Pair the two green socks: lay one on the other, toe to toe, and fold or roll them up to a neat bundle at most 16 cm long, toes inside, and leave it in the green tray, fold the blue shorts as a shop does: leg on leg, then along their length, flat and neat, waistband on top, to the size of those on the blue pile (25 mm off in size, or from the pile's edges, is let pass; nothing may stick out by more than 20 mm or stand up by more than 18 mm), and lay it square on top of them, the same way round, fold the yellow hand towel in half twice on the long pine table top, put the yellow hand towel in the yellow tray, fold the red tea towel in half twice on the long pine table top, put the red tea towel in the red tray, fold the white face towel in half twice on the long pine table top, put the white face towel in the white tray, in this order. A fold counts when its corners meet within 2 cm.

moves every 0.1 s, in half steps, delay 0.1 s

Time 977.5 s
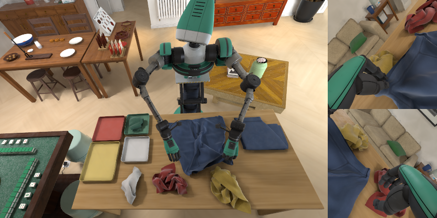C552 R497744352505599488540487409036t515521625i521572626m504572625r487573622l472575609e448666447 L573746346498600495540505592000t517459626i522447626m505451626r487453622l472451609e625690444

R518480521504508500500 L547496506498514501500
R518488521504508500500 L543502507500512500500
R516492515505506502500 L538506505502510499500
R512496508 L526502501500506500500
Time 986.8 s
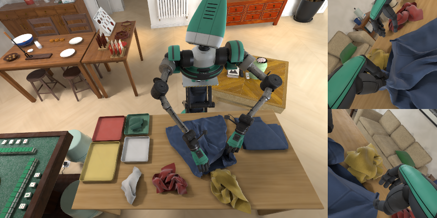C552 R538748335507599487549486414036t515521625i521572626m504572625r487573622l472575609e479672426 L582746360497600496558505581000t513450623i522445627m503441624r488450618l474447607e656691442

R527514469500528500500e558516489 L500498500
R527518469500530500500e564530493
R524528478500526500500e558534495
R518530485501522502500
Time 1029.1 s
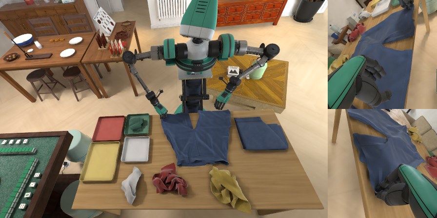C552 R476769447500600500573500432000t513541625i522550626m502551626r487547622l472549609e419673518 L583747448500600500577500563035t515478624i521429625m504428625r488428622l473426610e674677506

L412498494
L414502498
L414500498
L412500499
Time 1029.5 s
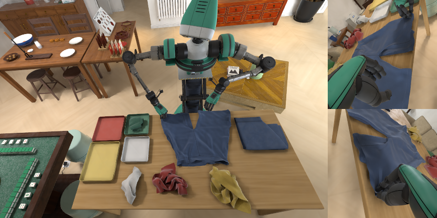C552 R476769447500600500573500432000t513541625i522550626m502551626r487547622l472549609e419673518 L564747447500600500577500563035t515478624i521429625m504428625r488428622l473426610e666690488

L414502498e432546432
L415504500e428540437
L415506500e424538445
L423508501
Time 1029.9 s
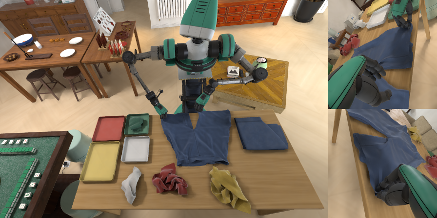C552 R476770447500600500573500432000t513541625i522550626m502551626r487547622l472549609e419673518 L545748447500600500577500563035t515478624i521429625m504428625r488428622l473426610e651701474

L439508502
L458504501
L473502502
hold
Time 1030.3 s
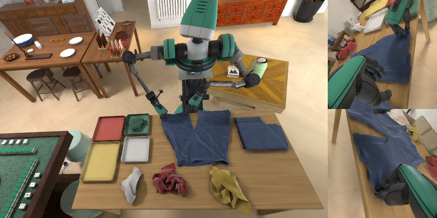C552 R476770447500600500573500432000t513541625i522550626m502551626r487547622l472549609e419673518 L533749447500600500577500563035t515478624i521429625m504428625r488428622l473426610e638706467

L498500501
hold
hold
R500496500 L496500501
R500492500 L494502502500496500500
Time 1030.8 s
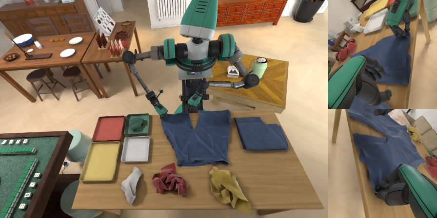C552 R476769447500600500573500432000t513541625i522550626m502551626r487547622l472549609e419673518 L533749447500600500577500563035t515478624i521429625m504428625r488428622l473426610e637707466

R500484500 L490506502500492500500
R500478500 L488508502500488500500
R500472500 L484508502500486500500
R500468500 L480510503500484500500
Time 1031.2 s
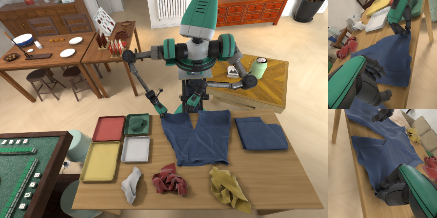C552 R476766447500600499573500432000t513541625i522550626m502551626r487547622l472549609e419672520 L530751448500600500573500568035t515478624i521429625m504428625r488428622l473426610e634709466

R499464498 L480512503500482500500
R501464497 L480512503500482500500
R502470499 L482510503500484500500
R500474500 L484508504500486500500
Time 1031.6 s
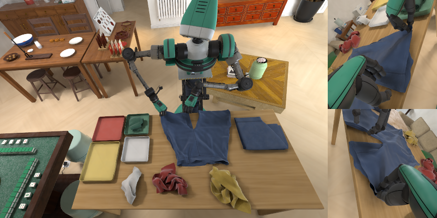C552 R476758446500600499573500432000t513541625i522550626m502551626r487547622l472549609e419670523 L526753448500600501564500577035t515478624i521429625m504428625r488428622l473426610e628713466

R500482500 L488504502498490501500
R500488500 L493502503498494501500
hold
hold
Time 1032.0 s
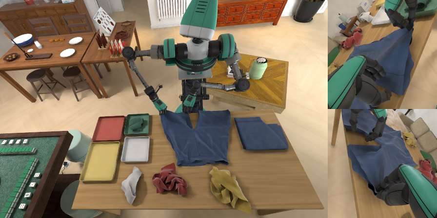C552 R476755446500600500573500432000t513541625i522550626m502551626r487547622l472549609e419669525 L524754449499600500559500581035t515478624i521429625m504428625r488428622l473426610e624716466

L500500500
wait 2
R503496501
R506492500
R508484499
R511478500
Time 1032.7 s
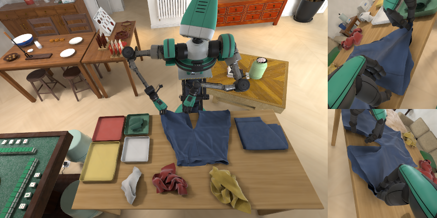C552 R477754446500600500573500432000t513541625i522550626m502551626r487547622l472549609e419669525 L524754449499600500559500581035t515478624i521429625m504428625r488428622l473426610e624716466

R515470501
R520466501
R520464501
R520462501
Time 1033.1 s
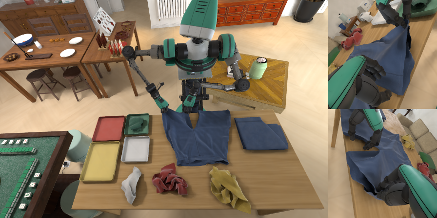C552 R480748446500600500573500432000t513541625i522550626m502551626r487547622l472549609e419668526 L524754449499600500559500581035t515478624i521429625m504428625r488428622l473426610e624716466

R519462499
R521462499
R519468499
R515474501
